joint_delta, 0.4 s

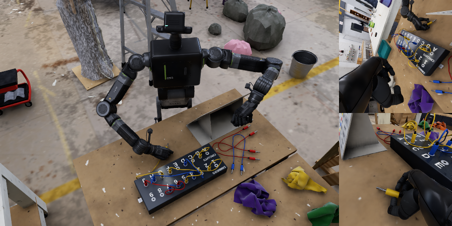R joints 39 41 -67 88 100 -55 -32, 342 -94 -2, -46 21 -87, 41 91 0, 10, tips 18 28 106, 18 64 108, 7 43 75, -10 40 66, -21 39 60. L joints 65 77 -46 115 100 -66 -48, 433 301 334, 42 10 -90, -25 97 -1, 16, tips 17 -25 106, 17 -69 108, 7 -44 74, -10 -40 66, -21 -39 59. Torso joints 380. Base. Camera 1167 -92 1365, -64 2 -77, 7 100 -3

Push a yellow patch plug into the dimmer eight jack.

R500500500500500500500492t500504500i501492500m500500500r500500500l500500500 L500500500500500500500501t500501501i500500500m500500500r500500499l500500500
